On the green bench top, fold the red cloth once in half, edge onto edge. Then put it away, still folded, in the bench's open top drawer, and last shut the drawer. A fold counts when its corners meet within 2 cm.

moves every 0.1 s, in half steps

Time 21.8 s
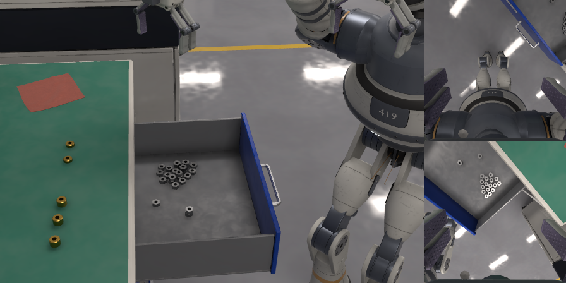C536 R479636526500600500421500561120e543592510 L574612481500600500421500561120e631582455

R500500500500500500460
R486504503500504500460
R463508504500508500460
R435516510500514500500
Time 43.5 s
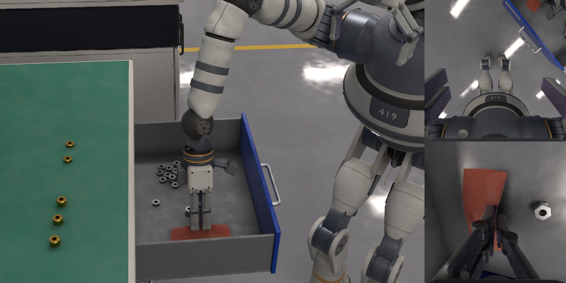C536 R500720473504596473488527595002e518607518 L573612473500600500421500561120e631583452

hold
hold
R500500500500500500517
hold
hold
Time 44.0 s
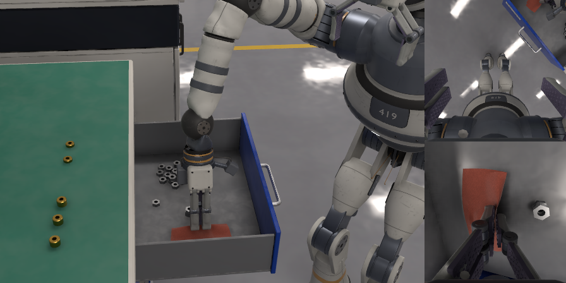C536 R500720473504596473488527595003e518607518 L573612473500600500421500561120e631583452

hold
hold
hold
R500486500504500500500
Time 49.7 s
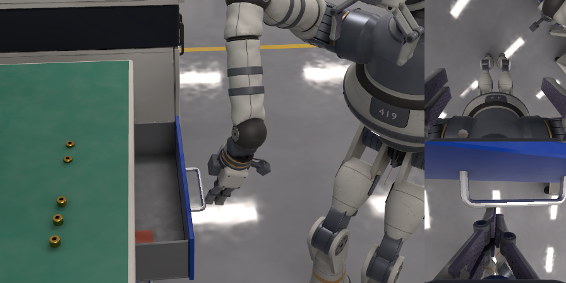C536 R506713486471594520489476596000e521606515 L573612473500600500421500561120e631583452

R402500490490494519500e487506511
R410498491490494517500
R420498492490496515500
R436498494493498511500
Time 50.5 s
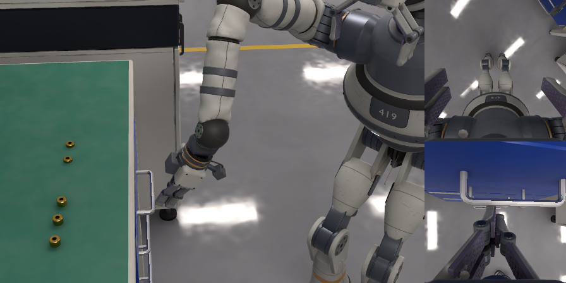C536 R481713484456589511488482598000e518609517 L573612473500600500421500561120e631583452

hold
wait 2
R496500500
R492500499
R488500499
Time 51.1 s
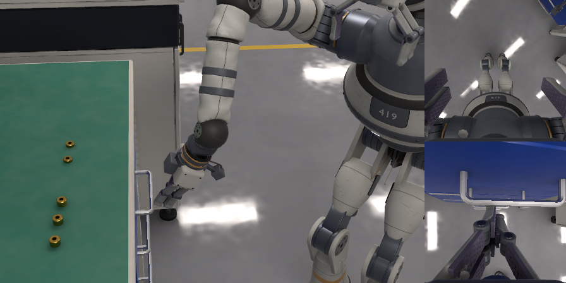C536 R480713484456589510488483598000e517609518 L574612473500600500421500561120e631583452

R488500499
R486500499
R488500499
R488500499
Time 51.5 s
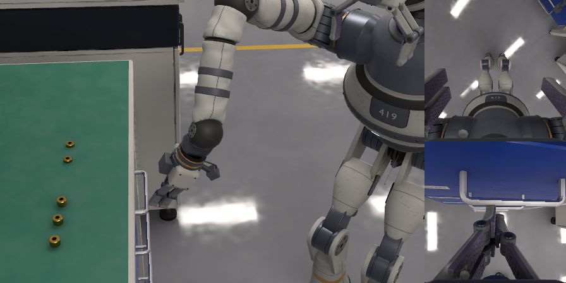C536 R477713483456589511488482598000e516610518 L573612473500600500421500561120e631583452

R488498497
R486498497
R500500500
hold
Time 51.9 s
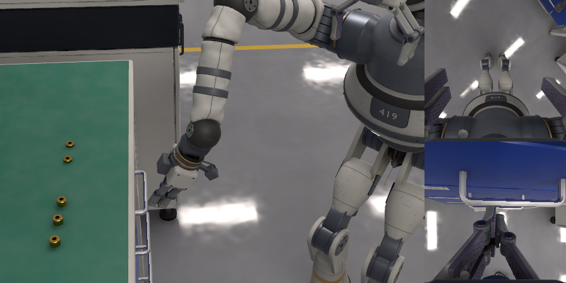C536 R477713483457589511488482598000e516610518 L574612473500600500421500561120e631583452

hold
R500498498500500500500
hold
hold
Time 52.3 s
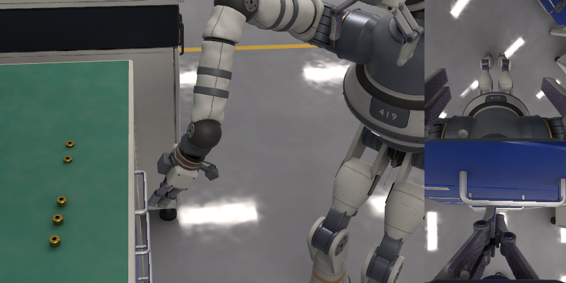C536 R477713483457589511488482598000e516610518 L574612473500600500421500561120e631583452

R518494502500500500540
R540490506500500500540
R565482509500500500540
R579474510500500500540
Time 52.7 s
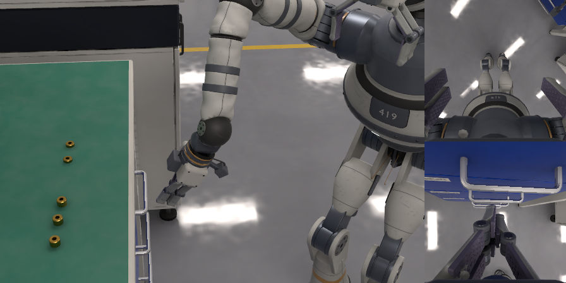C536 R484711484456589510488483598000e520606517 L573612473500600500421500561120e631583452

R585464511500500500540e540450498
R581460512500500500540e538452506
R565464511502500498540
R548474507502502498540
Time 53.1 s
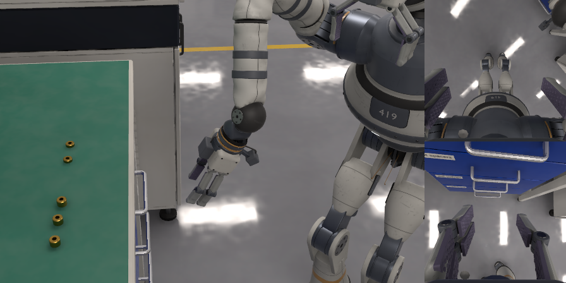C536 R499704486456589510487483598070e528596517 L574612473500600500421500561120e631583452

R526486503502502498530
R512496501
hold
R500500500500500500500
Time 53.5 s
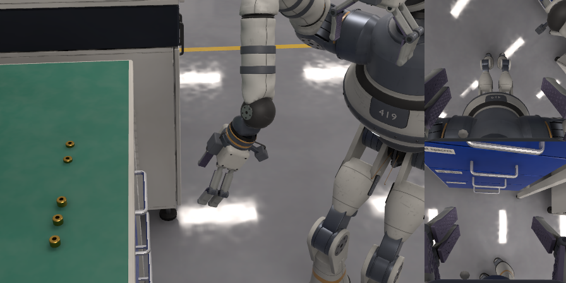C536 R503702486456589511488482598100e530594518 L573612473500600500421500561120e631583452

hold
hold
hold
hold
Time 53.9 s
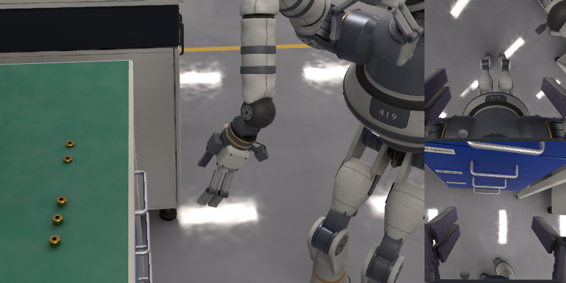C536 R503702486456589510488483598100e530594518 L573612473500600500421500561120e631583452

hold
hold
hold
hold
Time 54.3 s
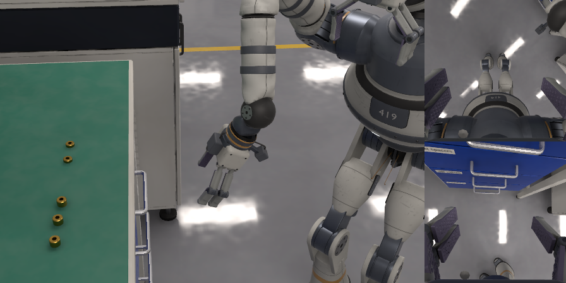C536 R503702486456589510488483598100e530594518 L573612473500600500421500561120e631583452

done
